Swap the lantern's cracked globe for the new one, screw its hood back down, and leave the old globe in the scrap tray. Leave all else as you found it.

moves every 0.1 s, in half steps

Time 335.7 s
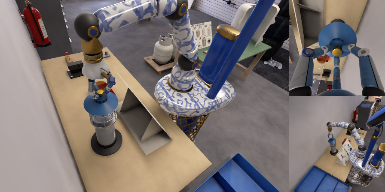C545 R469610361503600500403503475033t500476646i521512646m479512647e534540407

Rt500504500
Rt500504500i496497500m505498500
Rt500504500i499500500m504497500
Rt500499500m504497500
Rt500502499i497498499m502498499
Rt500505498i492495497m506496497
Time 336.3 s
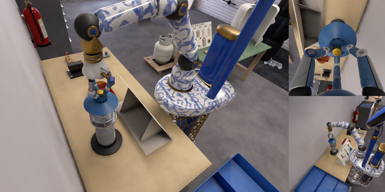C545 R469610361503600500403503475023t500480647i518510647m484509647e534540407

Rt500507497i490494495m508495495
Ri491495496
Rm507496496
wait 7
R500498500500502500500
R500498500500510500500
R500500500500518500500
R500500500500522500500
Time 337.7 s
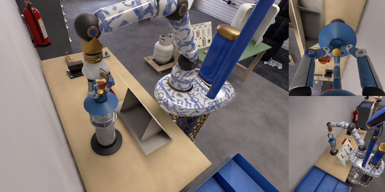C545 R469610361503600500402503482022t500480646i517509647m485509646e534540407

R500498500500522500500
R500498500500522500500
R500500500500522500500t500507498i489497496m507493496
R500500500502522501500t500508497i488497495m507492495
R500498500502522501500t500509497i486497495m508490495
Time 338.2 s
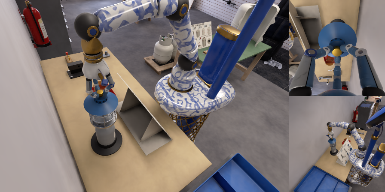C545 R469610361503600500400503502022t500481646i518508647m486511646e534540407

R500500500500522500500i486498494
R500500500500522500500
R499500502500522500500i486500494m508489494
R499500502500520500500
R499500502500516500500i486501495m507487495
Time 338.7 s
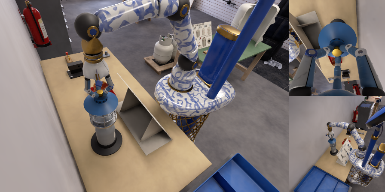C545 R469610360503600500402503521021t500481647i518507646m486511646e535540406

R500500500500512500500
R500500500500508500500i485502495m506487495
R500500500500508500500
R500500500500508500500
R500500500500508500500t500509496i488497495m506487495
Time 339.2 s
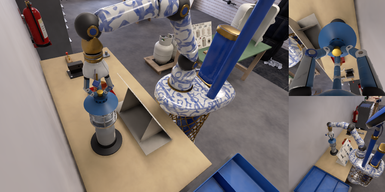C545 R469610361503600499404503529021t500481647i515511646m486510646e535540406

R500500500500508500500
R500500500500508500500i491493496
R500500500500498500500m508493495
hold
Ri491492495m508495495
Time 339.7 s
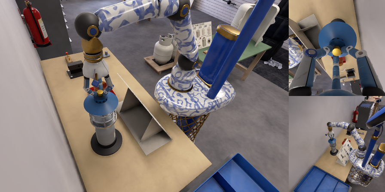C545 R469610361503600499405503531021t500480647i514512646m484505646e535540406

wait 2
Rt500507497i494494497m506497497
Rt500502499i498498499m502499499
Rt500499500i501500500m499500500
Rt500499500i501501500m499500500
R500500500t500498500i502501500m498501500
Rt500498500i502501500m498501500
Rt500495500i504502500m496502500
Rt500497500i503501500m496502500
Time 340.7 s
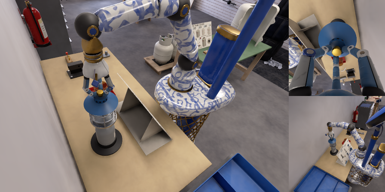C545 R469610361503600499405503531030t500475647i518514647m481508646e535540406

Ri503500500m497503500
Ri502498500m499503501
Ri502498500m500503501
hold
Rm500501500
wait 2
R500500500500494500500
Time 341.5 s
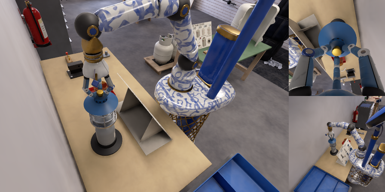C545 R469610361503600499405503531034t500475647i521513647m479512647e535540406

R500500500500476500500
R500500500500458500500
R500500500499448502500
R500498500498446501500
R500498500498448499500
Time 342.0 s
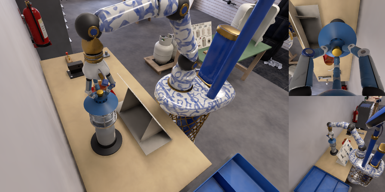C545 R469610361502600500400502494034t500475647i521513647m479512647e535540407

R500500500500454500500
R500500500500472500500
hold
hold
hold
hold
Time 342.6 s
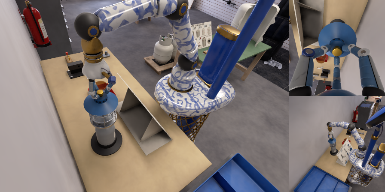C545 R469610361503600500404503472034t500475647i521513647m479512647e534540408

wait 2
Rt500504500i497498500m503498500
Rt500506500i496497500m505498500
Rt500506500i496497500
Rt500506500i496497500m505498500
Rt500501500i499500500m505497500
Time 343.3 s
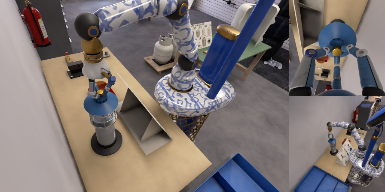C545 R469610361503600500404503472025t500480647i518510647m483510647e534540408

Rt500501499
Rt500507497i493496497m506496497
Rt500514494i484491492m514492492
Rt500516493i481489490m517490489
hold
R500500500
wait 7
R500500500500502500500
R500500500500510500500
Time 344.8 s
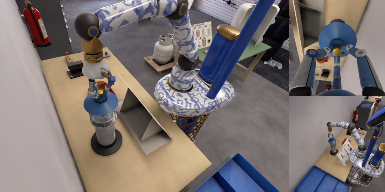C545 R469610361503600500404503473020t500482647i517510647m486509646e534540408

R500500500500518500500
R500500500500520500500
R501500498500522500500t500517492i479490488m517488489
R501500498502522501500t500518491i476489487m518487488
R500500500502522501500t500520490i474489485m520485486
